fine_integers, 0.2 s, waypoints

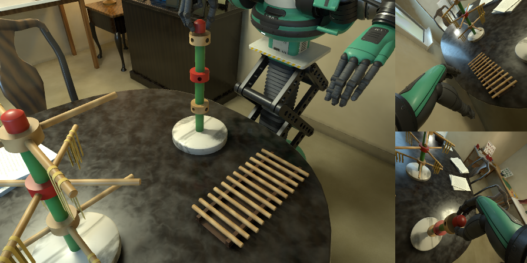R 526 74 384, 0 -1 -100, 90 -43 1, 27, tips 12 25 124, 24 67 125, 6 66 125, -10 41 56, -22 42 51. L 411 445 312, 0 0 -100, -100 0 0, 96, tips 15 12 123, 21 -106 124, 4 -106 125, -13 -107 122, -28 -104 102. Base. Camera 1019 674 627, -50 -61 -61, -78 63 0
52576,7449,38387,26469,16677,-56,2716,1226,2453,12442,2377,6728,12495,595,6610,12525,-970,4105,5641,-2213,4190,5140,41105,44550,31234,22205,-22193,15,9600,1503,1201,12308,2112,-10567,12423,396,-10622,12530,-1256,-10688,12155,-2815,-10440,10220,0,0,0

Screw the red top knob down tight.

52585,7298,38415,22963,21364,-72,3033,1385,2320,12387,2377,7130,12493,595,6968,12475,-981,4151,5661,-2207,4141,5227,41090,44416,31338,22220,-22203,5,9600,1503,1200,12308,2112,-10566,12424,396,-10619,12530,-1256,-10690,12154,-2815,-10439,10221,-14,8,4
